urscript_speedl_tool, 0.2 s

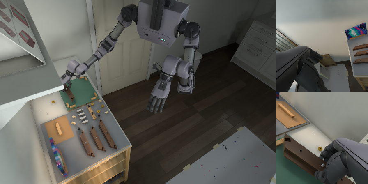R -502 1061 965, -4 100 0, -78 -3 -62, 26, tips 15 26 124, 22 66 125, 5 66 125, -12 43 56, -28 40 51. L 145 706 587, 0 100 0, 46 0 89, 96, tips 15 12 123, 26 -105 124, 5 -106 125, -16 -106 122, -40 -102 103. Base. Camera 1142, 6 73 68, 100 -8 0

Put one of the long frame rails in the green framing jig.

speedl(in_tool([-0.003, 0.037, 0.074, 0.00, 0.01, 0.41]), a=5) # right
rq_move(226) # right
set_thumb([0.000, 0.000, 0.000]) # right
set_index([0.000, 0.000, 0.000]) # right
set_middle([0.000, 0.000, 0.000]) # right
set_ring([0.000, 0.000, 0.000]) # right
set_little([0.000, 0.000, 0.000]) # right
speedl(in_tool([0.000, 0.000, 0.000, 0.00, 0.00, 0.00]), a=5) # left
rq_move(0) # left
set_thumb([0.000, 0.000, 0.000]) # left
set_index([0.000, 0.000, 0.000]) # left
set_middle([0.000, 0.000, 0.000]) # left
set_ring([0.000, 0.000, 0.000]) # left
set_little([0.000, 0.000, 0.000]) # left
set_base([0.000, 0.000, 0.00])
